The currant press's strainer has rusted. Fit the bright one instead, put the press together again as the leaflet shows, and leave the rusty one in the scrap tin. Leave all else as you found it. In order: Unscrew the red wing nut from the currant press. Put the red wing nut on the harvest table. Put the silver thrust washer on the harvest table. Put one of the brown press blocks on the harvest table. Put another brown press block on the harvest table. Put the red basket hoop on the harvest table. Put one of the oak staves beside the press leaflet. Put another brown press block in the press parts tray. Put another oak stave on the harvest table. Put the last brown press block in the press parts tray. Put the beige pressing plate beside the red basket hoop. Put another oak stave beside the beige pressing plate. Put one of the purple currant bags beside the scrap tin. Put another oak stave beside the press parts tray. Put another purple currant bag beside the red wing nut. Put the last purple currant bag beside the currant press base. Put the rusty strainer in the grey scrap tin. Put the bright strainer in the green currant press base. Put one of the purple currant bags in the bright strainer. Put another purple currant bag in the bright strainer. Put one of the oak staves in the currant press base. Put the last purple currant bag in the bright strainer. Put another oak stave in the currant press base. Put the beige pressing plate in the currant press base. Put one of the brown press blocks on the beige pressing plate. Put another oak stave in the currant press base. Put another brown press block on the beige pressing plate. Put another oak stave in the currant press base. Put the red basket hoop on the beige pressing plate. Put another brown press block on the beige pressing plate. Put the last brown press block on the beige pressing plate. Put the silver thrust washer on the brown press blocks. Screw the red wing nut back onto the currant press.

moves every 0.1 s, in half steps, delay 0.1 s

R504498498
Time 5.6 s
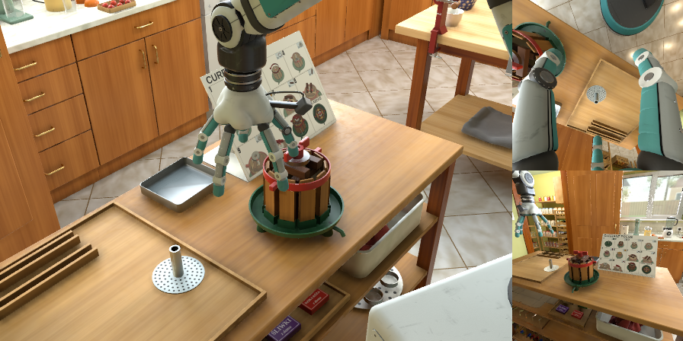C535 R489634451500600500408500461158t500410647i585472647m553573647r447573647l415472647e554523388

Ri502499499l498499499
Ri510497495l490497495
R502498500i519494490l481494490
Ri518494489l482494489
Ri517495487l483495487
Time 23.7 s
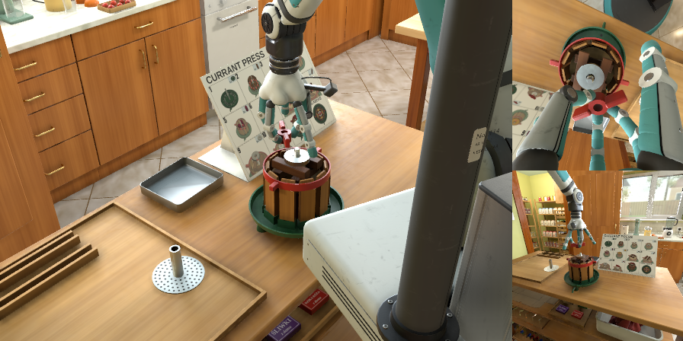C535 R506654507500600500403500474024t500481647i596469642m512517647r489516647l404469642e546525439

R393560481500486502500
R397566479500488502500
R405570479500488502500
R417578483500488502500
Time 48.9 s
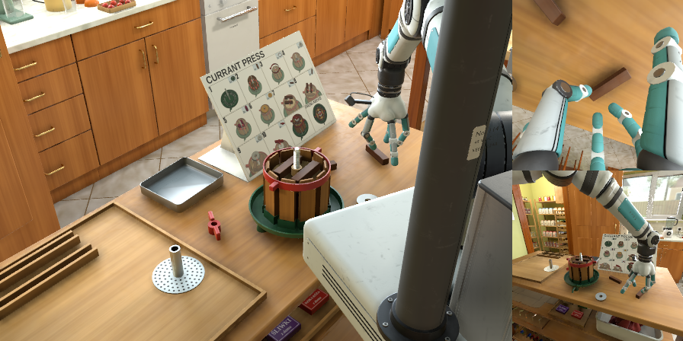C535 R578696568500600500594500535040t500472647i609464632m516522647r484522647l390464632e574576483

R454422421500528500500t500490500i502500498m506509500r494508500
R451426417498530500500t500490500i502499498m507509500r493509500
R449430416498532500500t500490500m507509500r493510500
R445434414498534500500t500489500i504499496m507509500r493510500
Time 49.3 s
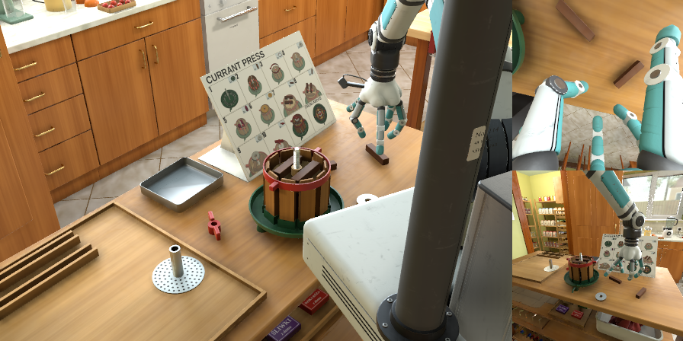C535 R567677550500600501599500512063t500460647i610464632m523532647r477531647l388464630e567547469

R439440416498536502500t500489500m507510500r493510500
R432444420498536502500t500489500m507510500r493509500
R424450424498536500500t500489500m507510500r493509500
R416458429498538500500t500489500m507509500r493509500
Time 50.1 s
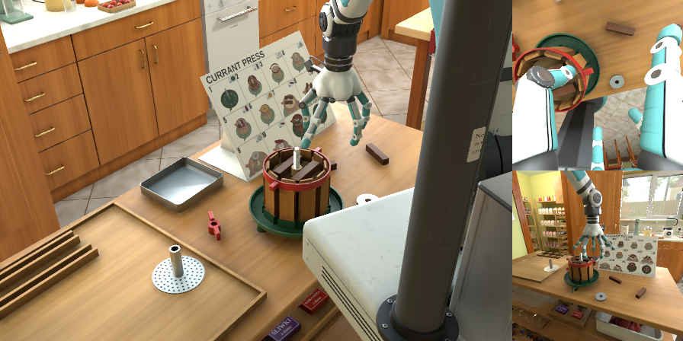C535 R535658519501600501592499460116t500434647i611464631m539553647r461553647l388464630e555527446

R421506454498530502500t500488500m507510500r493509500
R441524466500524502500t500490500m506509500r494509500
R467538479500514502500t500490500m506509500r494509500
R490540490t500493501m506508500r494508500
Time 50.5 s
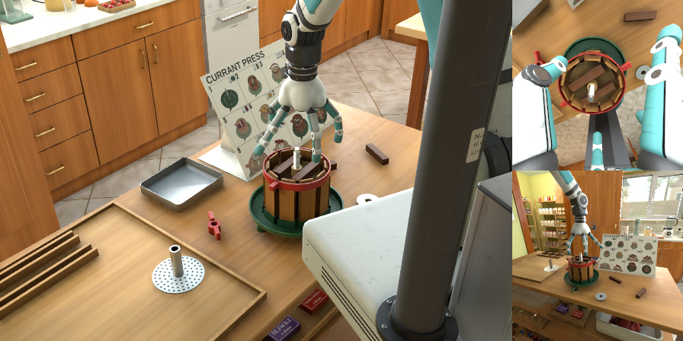C535 R516660509500600500579500439148t500418647i611464631m548566647r452566647l388464630e547527443

R502526498t500497501
R504508500500500500500t500497500r499502500
hold
hold
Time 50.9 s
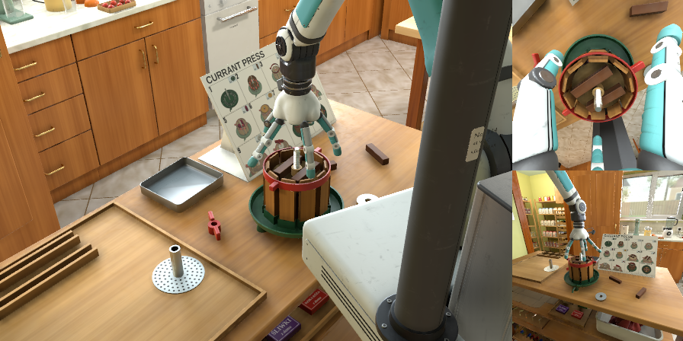C535 R515665508500600500578500438158t500412647i611464631m553573647r447573647l388464630e546529445

R502518500
R504538500t500502500i502499498m499498500r501499500
R504544500t500505500m497496500r503496500
R504538500
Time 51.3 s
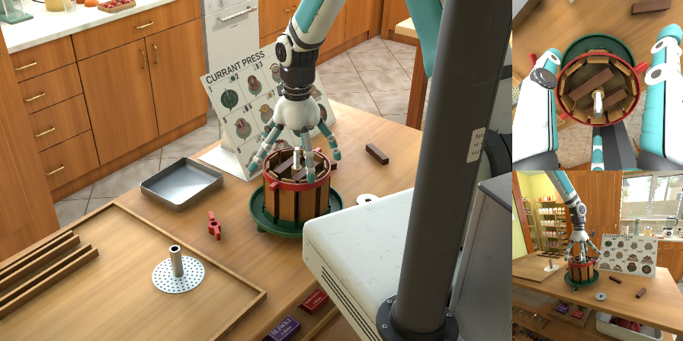C535 R515671508500600500579500438158t500411647i611464631m552572647r448572647l388464630e544532449

R504524498t500504500m498497500r502497500
Rt500503500m498497500r502497500
R502500498t500503500m498497500r503496500
Rt500500499m498498500r501499500
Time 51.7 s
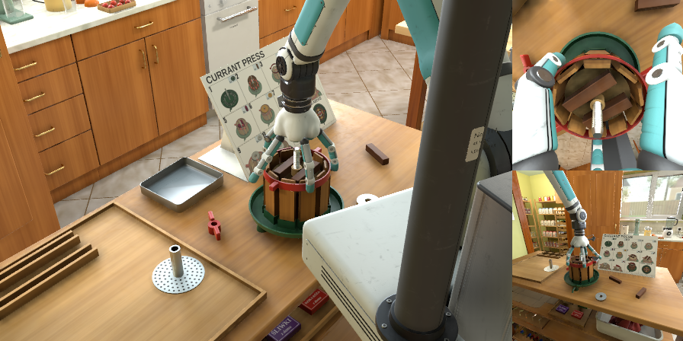C535 R516675508500600500579500438152t500416647i611464631m549567647r451568647l388464630e544533451

Rt500501501m499500501r501499501
Rt500506502i499500500m497496502r503495502l502501502
R502494500t500511503i496501503m494492503r506491503l505502505
R502478498t500512502i494502505m494491502r507490502l506502505
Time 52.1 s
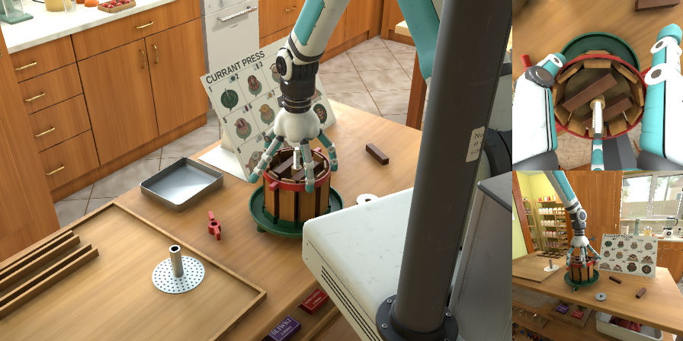C535 R515675508500600500579500438150t500417647i609464632m549567648r451567647l389464631e543533451

R502456498i495502504m494491502l506502505
R504428500i497501502l506502505
R506412510500502500500i498500501l506502505
R517418535500506500500l506502504
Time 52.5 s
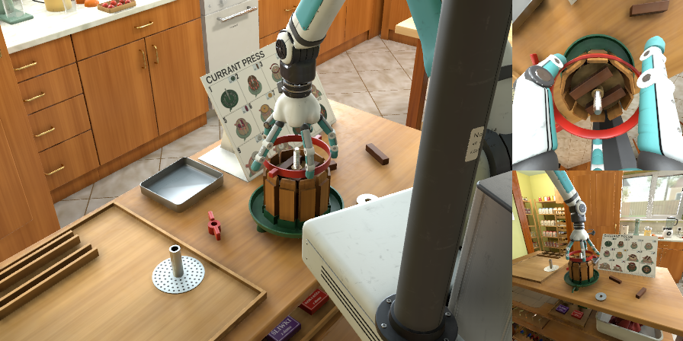C535 R516664509500600500578500438148t500418647i599468641m548566648r452566647l396466637e546529446

R528438565500510500500
R537468593500514500500
R545494609500516500500i504499498l504501502
R547520609500516500500l505501503
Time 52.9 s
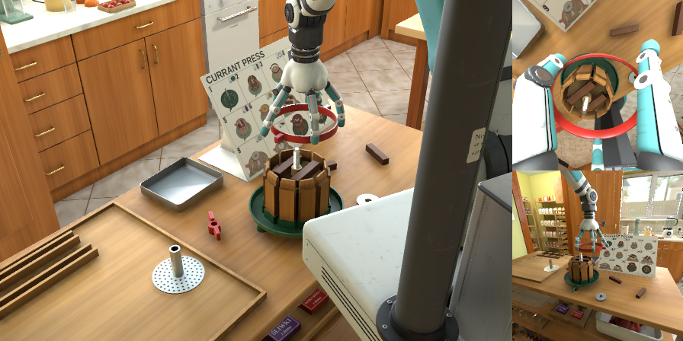C535 R522654525500600500573500431148t500418647i596468642m548565648r452566647l401468640e550529447

R545542601500516500500m494493501l506502503
R539570587502514500500
R530590573502512500500i499501501l503501502
R522604559502508500500i498501501m494493502l504501502
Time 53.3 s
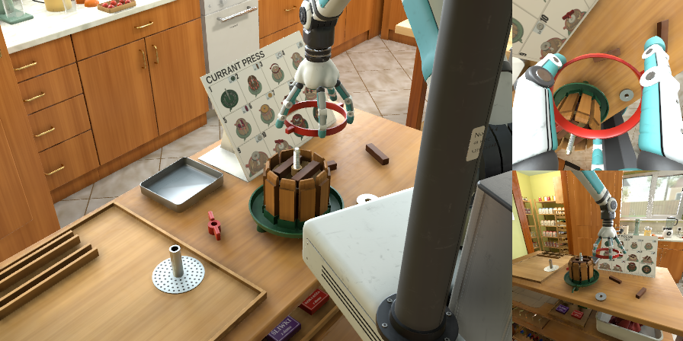C535 R530666547500600499564499423147t500418647i600467640m548565647r452566647l408470644e551543464

R517610545502506500500
R515610534502506500500i499500500l501500500
R513604526i498501501l501500500
R508598516504502500500i496501502
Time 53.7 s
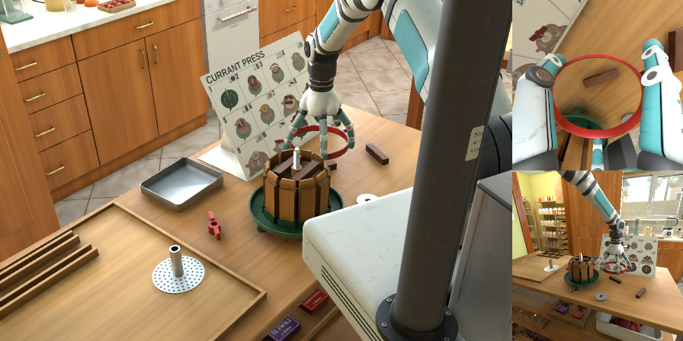C535 R534690557500600499560499420147t500418647i597468641m548565647r452566647l411471645e552564477

R504588508
R502568502i496501502
R500548498t500509502i498501501m496495502r505493502
R500526496t500503501i501500500m499498501r502498501
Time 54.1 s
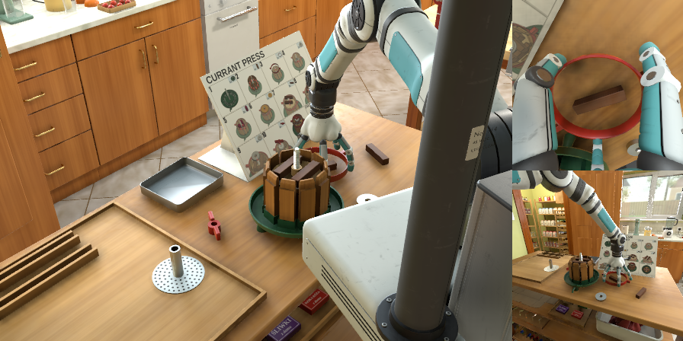C535 R535708559500600500560499420147t500418647i593470644m548565647r452566647l411471645e551579482

R500508496t500499500i502499499m500501500r500501500
R500502498
Rt500499500m500501500r499500500
Rm501501500r499501500
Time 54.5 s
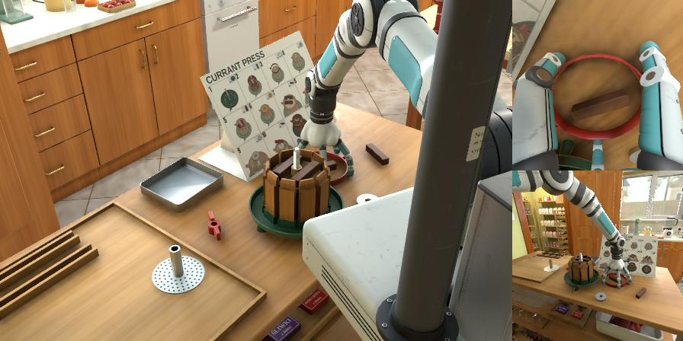C535 R535711559500600500560500420151t500416647i594469643m549567647r451567647l411471645e551582483

Rt500497500m502502500r498502500
Rm503503500r497504500
Rt500497500m503503500
R502488498t500498501
R502468498
R502440498i505499497m500501500r499501500l493498497
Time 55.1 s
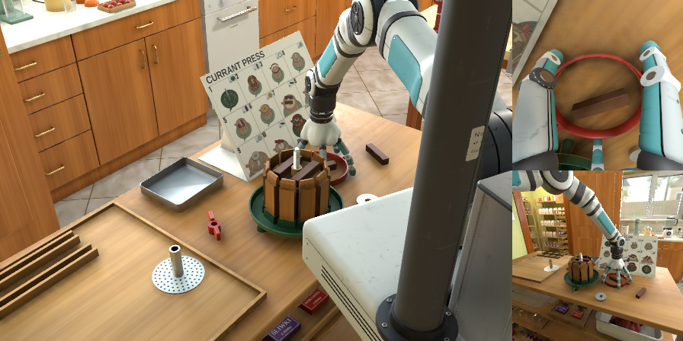C535 R535709559500600500560500420158t500411647i594469643m553571647r448572647l411471645e551581483

R502416496t500500499i512497492l487496492
R496398492t500499499i512496491l487496492
R488392484498498500500i511496491l487496491
R479390475498496500500t500502500i509497492m498498500r502497500l486496490
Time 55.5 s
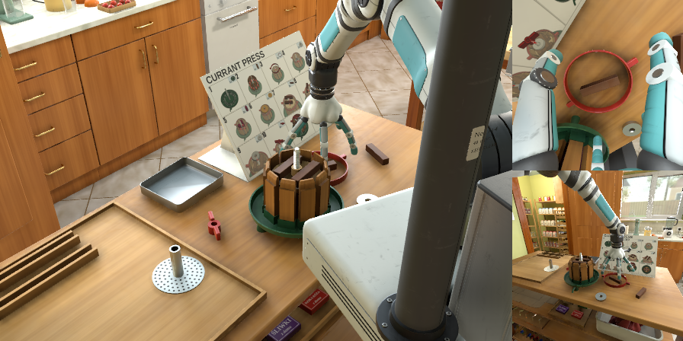C535 R534690558500600501560500420158t500411647i605466635m553572647r447573646l399467638e552568479

R473388465500494500500t500507500m496495500r505494500l490497492
R467390455500492500500t500509500m494493500r506492500
R458398443498488500500t500510500m494492500r506492500
R446416430498486500500t500508500m494492500r506492500
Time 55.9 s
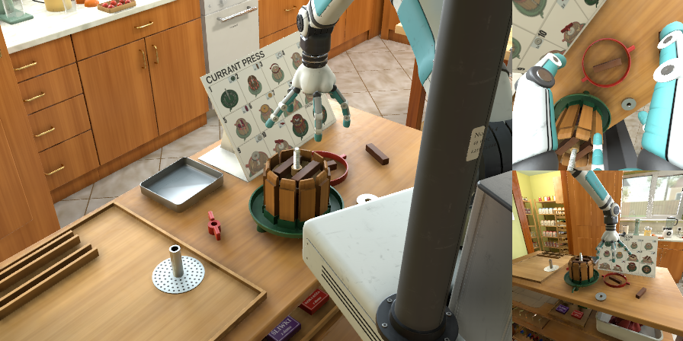C535 R527666550500600501564501423146t500419647i612464629m547566647r453565647l388464630e550549468

R435438418498484500500t500507500m494492500r506491500
R429464410498484500500t500505500m494492500r506491500
R427488408498484500500t500506500m494492500r506491500
R435512416498484500500t500506500m494492500r507491500
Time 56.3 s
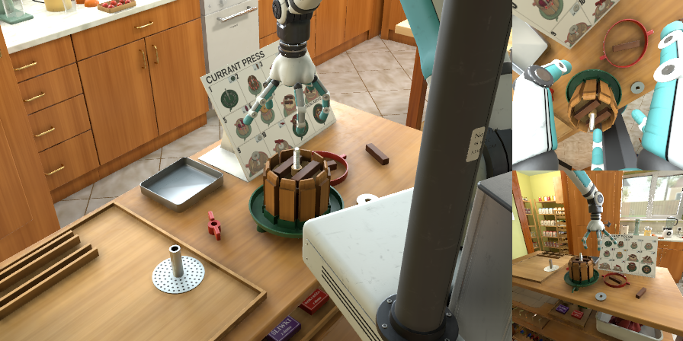C535 R513655531500600501573500432123t500428647i612463629m540556647r460555647l387464629e546536454

R450532434498488500500t500507500m494491500r507491500
R469544459498492502500t500508500m494491500r507491500
R487544482t500508500m494491500r507491500
R500532496t500508500m494491500r507491500
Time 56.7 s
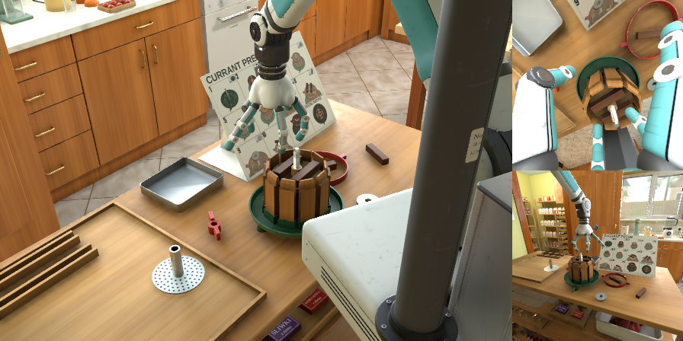C535 R503663519500600500578500438099t500437647i612463629m533545647r468544647l387464629e541534450

R504512498t500508500m493491500r507490500
Rt500508500m493491500r507490500
Rt500509499m493490499r507490499
Rt500510499m493490499r507491499
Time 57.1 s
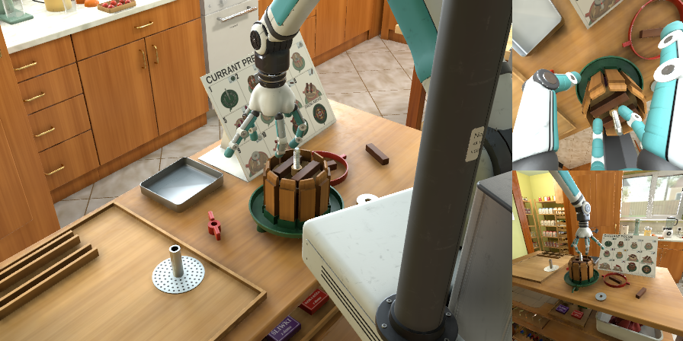C535 R503666519500600500578500438074t500448647i612463629m525535647r477532647l387464629e540536451

Rt500511500m493490500r507491500
Rt500511500m493491500r506491500
R504500500t500511500m493491500r506491500
Rt500511500m496495500r503496500
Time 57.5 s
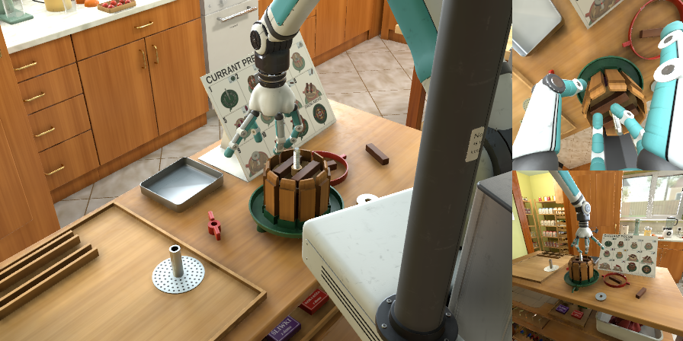C535 R503666519500600500578500438047t500461647i612463629m517523647r484522647l387464629e540536451

R504498500t500511500m497495500r502497500
Rt500511500r501498500
Rt500501499m498497499r501498499
Rt500504498i499500501m496495498r503495498l502501502
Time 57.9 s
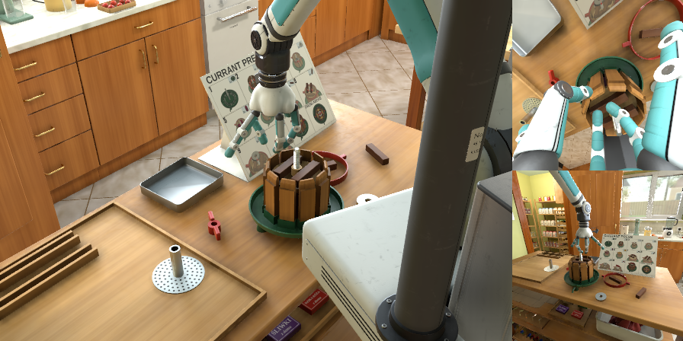C535 R503666519500600500578500438030t500475646i612463629m513517647r487517646l387464629e540536451

R502506498t500503500i501500500m499500500r501500500l500499500
R502526498t500503501r500501501l499500500
R502540498t500503501m500499501r501499501
R502540498t500504500m498496500r502497500
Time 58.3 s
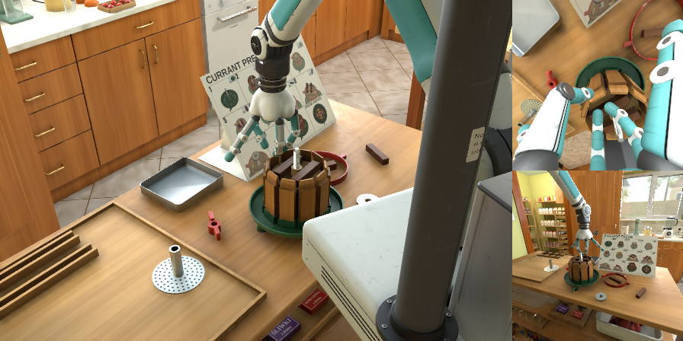C535 R503670519500600500578500438026t500477646i614463628m511516647r488517646l387463629e539537453

R502530498t500505500m497495500r503496500
R502516498t500505500m496495500r503496500
Rt500505500m497496500r503496500
R504500498t500505500m496495500r503496500
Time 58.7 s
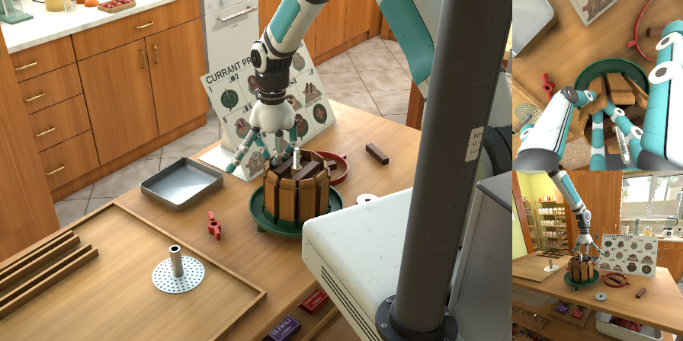C535 R503676519500600500578500438015t500483647i613463629m508511647r491512647l388464631e537540455

Rt500505500m496495499r503495500
Rt500505500m496494500r503495500
Rt500500499m497497501r504495500
Rt500503498m497496497r503497497
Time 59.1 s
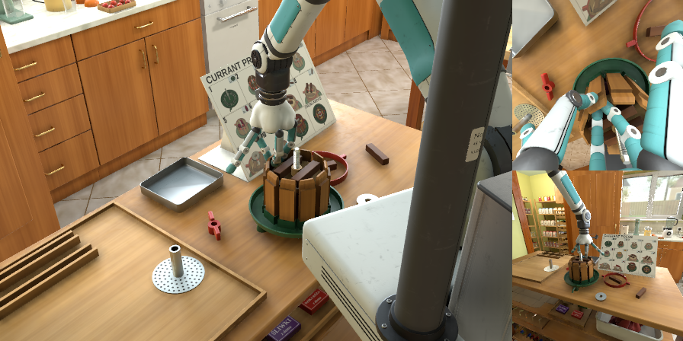C535 R503676519500600500578500438007t500487648i613463629m506508649r493509648l388464631e538540456

Rt500510494i497501502m493491492r506493493l501500501
R502490500t500516491i494502505m490488489r509489490l504501503
R502470500t500517490i494502505m490487489r510488490l507502506
R498454502i494502505l506502505
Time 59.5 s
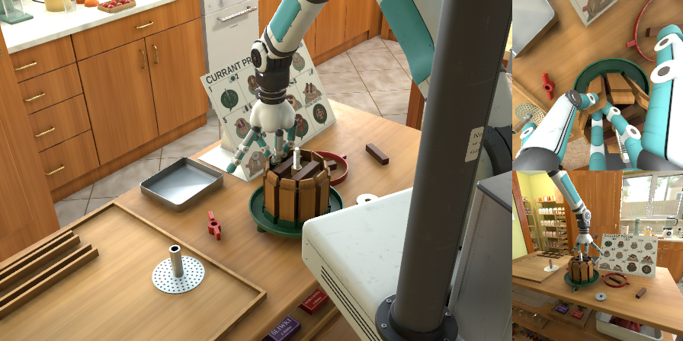C535 R503673519500600500578500438004t500488646i608465633m506507647r494507647l392465634e538539454

R490450508i494502505l506502505
R481462523i494502505l506502504
R469486545i494502504
R472512571i494502504l503501502
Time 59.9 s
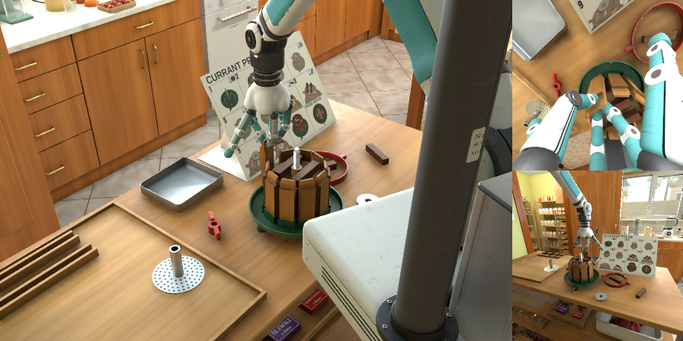C535 R499666522500600500578500438004t500489646i602467638m506507647r494507646l399468639e538538453

R493530592500502500500i493502504l505501503
R511542594i493502504l506502503
R514554576502502500500
R509558548i495501502r510488490l504501502
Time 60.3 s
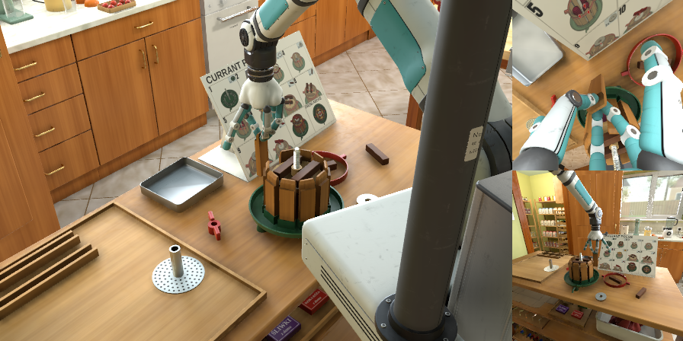C535 R497674542500600499578499437004t500489646i594469643m506507647r494507646l405469643e535552464

R505552518i496501502l505501502
R504536502t500509495i499500500m495493495r506493495l502501501
R502518498t500501500i502500499m499499500r500499500l498500499
R502506498t500499500i503499499m500501500r499500500
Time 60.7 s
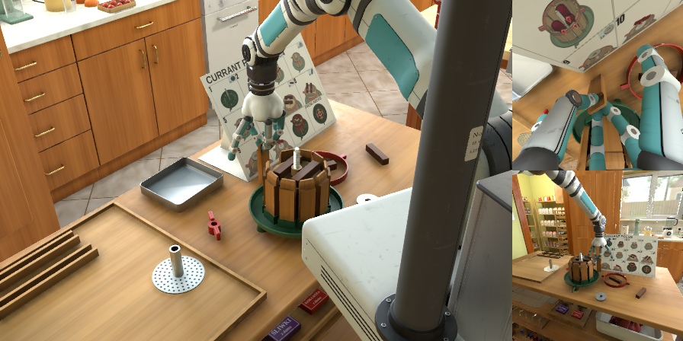C535 R498684546501600500577499437006t500488647i591470644m506508648r493508647l408470644e534563470

Rr499500500
Rt500500499m500500499r500500499
Rt500499499m501501499r500501499
Rt500496499m502503499r498503499
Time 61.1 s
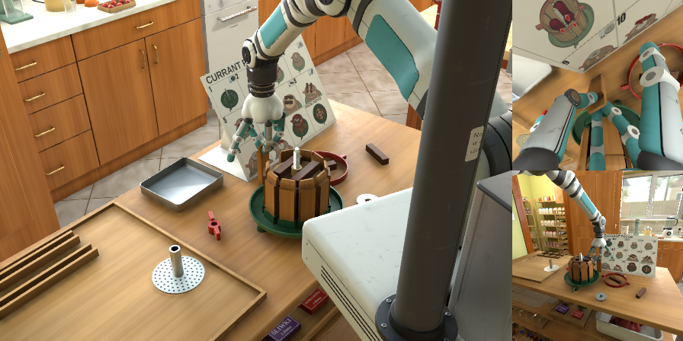C535 R498685546500600500577500437009t500486647i594469643m507509647r492509647l406470643e534563470

Rt500491500i509497494m506508500r496507500l491497494
R504480498t500490500i512496492m507510500r494509500l486495491
R504456498i512496492r495508501l485495490
R504430494t500497500i511497491r497505500l490496492
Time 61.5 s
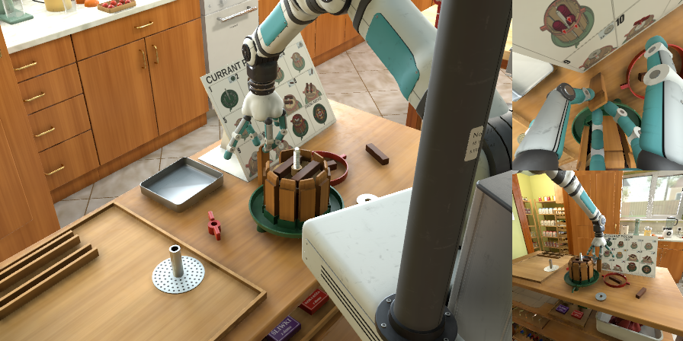C535 R498682546500600500577500437027t500477646i603467638m512516647r488516646l395466636e534562470

R506416486i508498493l495498495
R515412460i504499497l497499497
R528416427t500499500i502499498m501502499r499502500
R537426405t500496500i504499496m503505499r497505500
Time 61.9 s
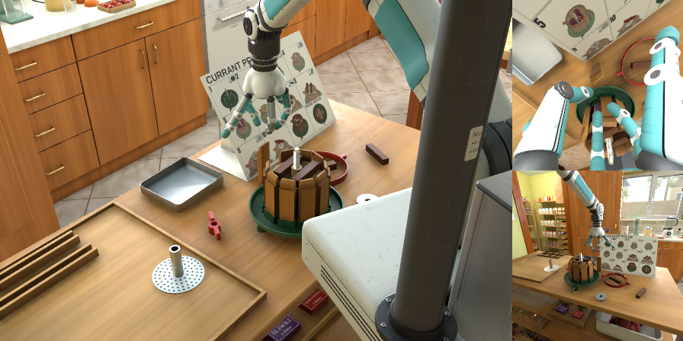C535 R501662537500600501577500437033t500475646i610464632m515519647r486519646l391464632e539544459

R541438393498498500500t500492500i503499497m505507500r495507500l496499496
R537460399t500490500m506509500r494509500
R531486415498498500500t500489500m507509500r493509500
R520522447m505507500
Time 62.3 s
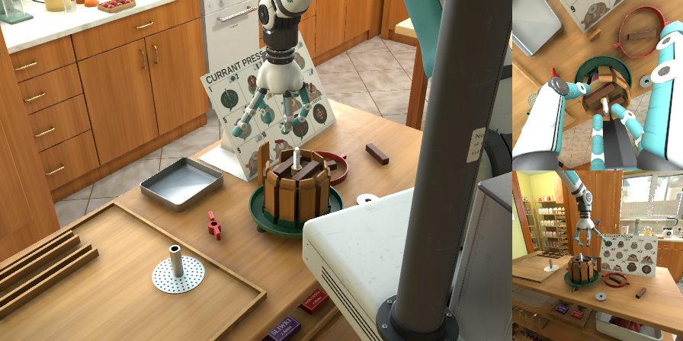C535 R509653516500600501578501438055t500464646i613464629m521528646r480528646l390464632e546528444

R509552476
R504560492
R504550498
R506526498
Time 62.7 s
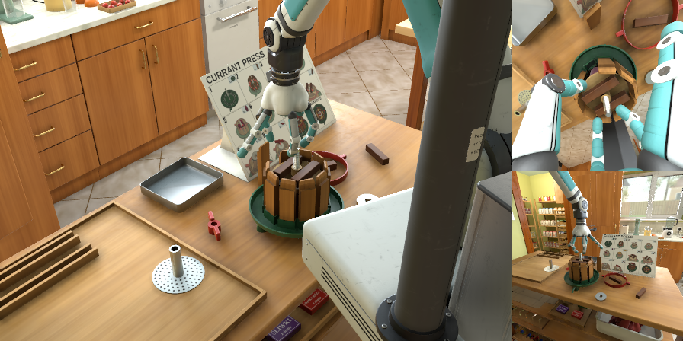C535 R509665513500600500578500438064t500460646i613464629m524532646r477532646l390464632e543531448

R504506498
hold
hold
R502520500
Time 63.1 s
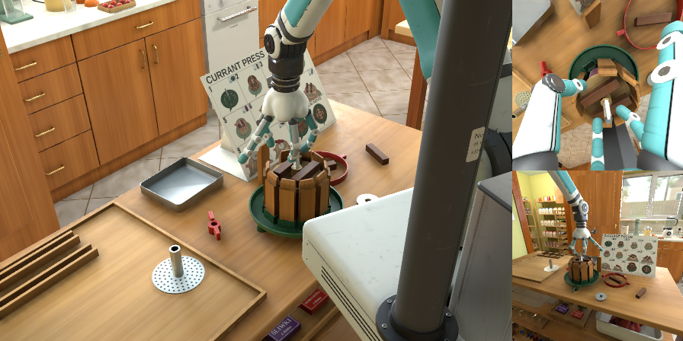C535 R510666513500600500578500438064t500460646i613464629m524532646r477532646l390464632e543532448

R502540500t500501500m499499500r501499500l497499497
R502542502t500504500m497497500r503497500
R504530500
R504516498t500504500m498496500r502497500
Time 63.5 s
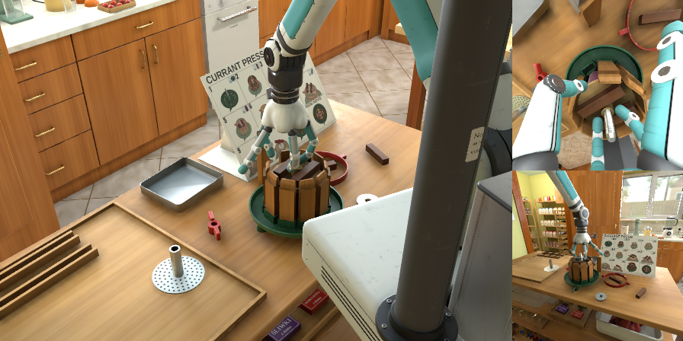C535 R509673513500600500578500438059t500462646i613464629m522531646r478530646l390464632e541535452

R504506498t500504500m498496500r502496500
R502500500t500504500m498496500r502496500
R502500500t500504500m497497500r502497500
R502500500t500504500m497497500r503497500
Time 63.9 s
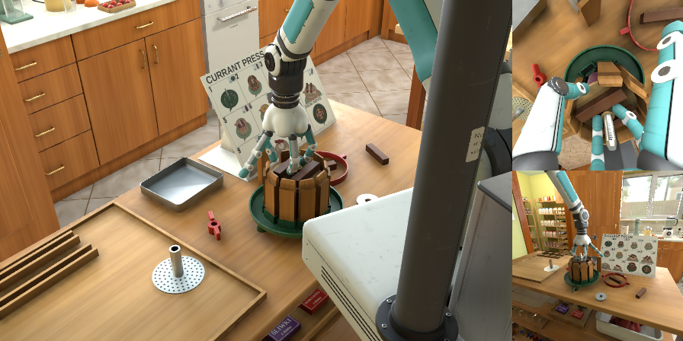C535 R510675513500600500578500438050t500467646i613464629m520526646r481526646l390464631e541536453

R502500500t500504500m497497500r503497500
R502500500t500504500m497496500r503497500
R502502500t500504500m498496500r503496500
Rt500504500m498496500r503496500
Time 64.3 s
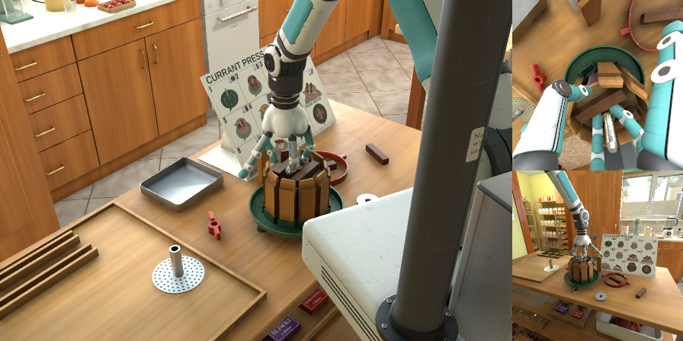C535 R509676513500600500578500438040t500473646i613464629m516523646r483523646l389464631e541537453

R504502498t500504500m497496500r503496500
Rt500504500m497496500r503496500
Rt500504500m497496500r504496500
R504500500t500504500m497496500r504496500
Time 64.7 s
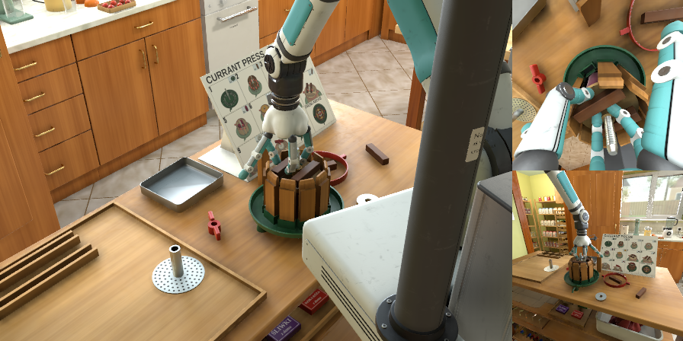C535 R509676513500600500578500438030t500478646i613464629m514518647r485518647l389464631e540537453

Rt500504501m497496500r504496500
Rt500504501m497496500r504496500
R502498498t500505500m496496500r505495499
Rt500503498m498498498r503497498l498499498
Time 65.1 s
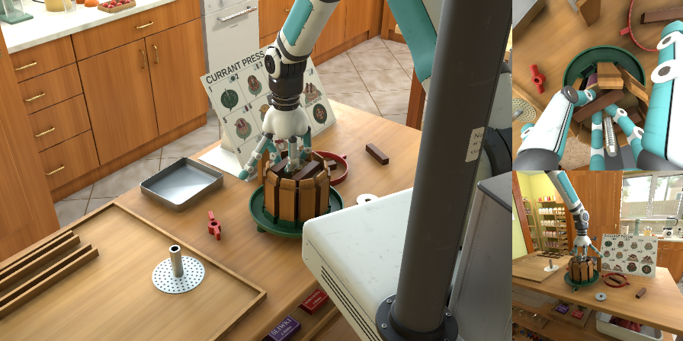C535 R510677513500600500578500438022t500481648i613464629m511515647r488515648l389464631e541537454

Rt500507496i496501503m496495496r505495496l500500499
R502488500t500509494i494502505m496494495r505494495l504501503
R502466500t500509495i494502505r505494496l507502505
R504438498i494502505m497494497r503494497l506502504
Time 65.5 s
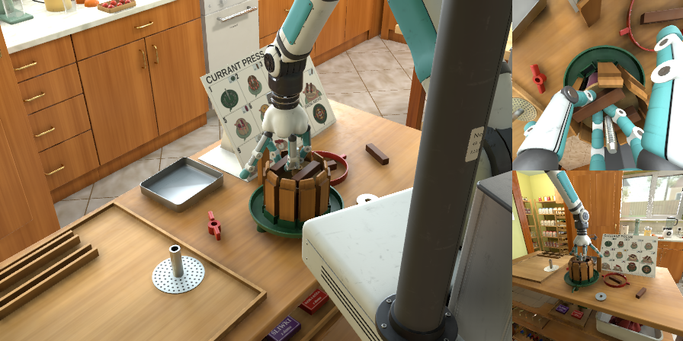C535 R509675514500600500578500438018t500482647i609465633m509514646r491514646l394466635e541537453

R504414498i494502505m499494498r501493498l503501502
R500410498i494502504r500493498
R494422496500498500500t500510495i494502504m499492497r501492497l498499499
R478450489500492500500t500511495i493502504m499491497r501491496
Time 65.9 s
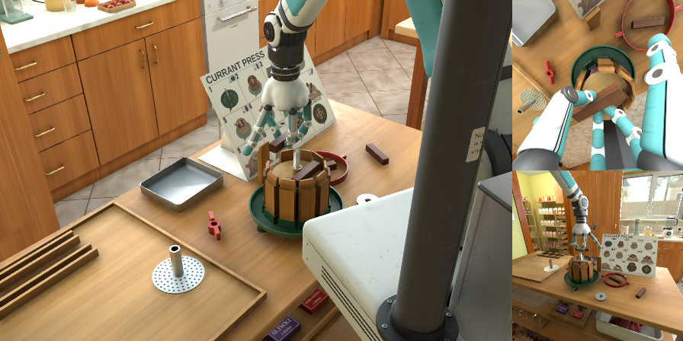C535 R509657513500600500579500438018t500482646i601467638m508514646r491514647l403468642e545529445

R451486479500484500500t500509496i493502504m500493498r500493497
R427516470498478500500i493502504l499500499
R413538463498474500500i494502503m501493497r499493497
R405552457500470500500t500510495i495502503l501501501
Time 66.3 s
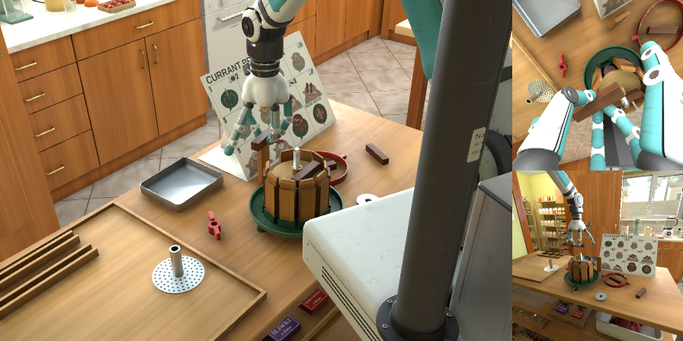C535 R494658507500600499587499452017t500482647i593470643m509513646r491513646l401468640e538530443

R401556457502470500500l503501502
R403556459500470502500t500512494m501492497r500492497
R405556459500470502500t500513493m500491497r500491497l501500500
R405558459500470502500i499500500m500491496r500491496l501500500
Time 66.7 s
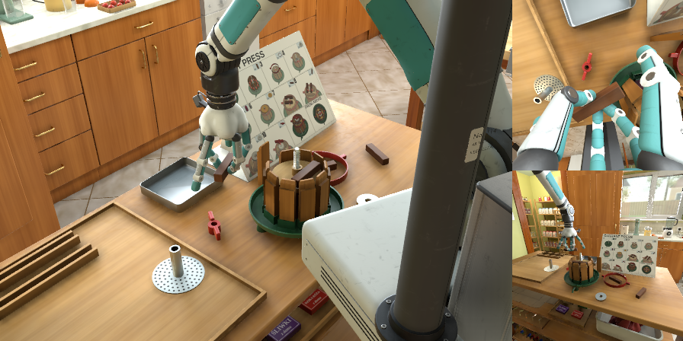C535 R471671498501600500596499473017t500482647i590471645m509513646r491513646l403469642e524539444

R403556461500470502500l501500501
R403556461500472502500m501491496l504501502
R405554459500472502500r499491497l502501501
R407556459500472502500l499500499
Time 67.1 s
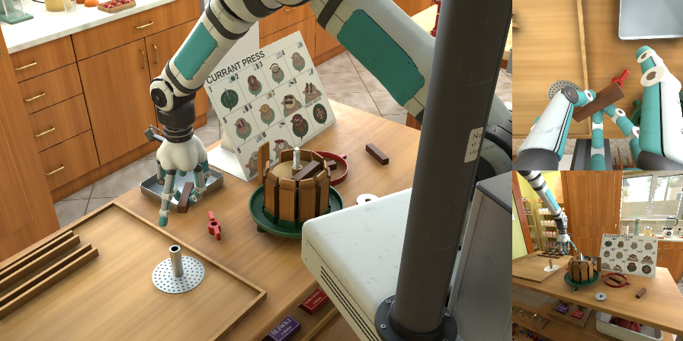C535 R452682490501600500600499493017t500482647i589471645m509513646r491513646l406469643e513549444

R411558463500472502500r498491497l501500500
R423562468500476502500
R439568474500482504500m502491497l503501501
R461564483500488504500l503501501
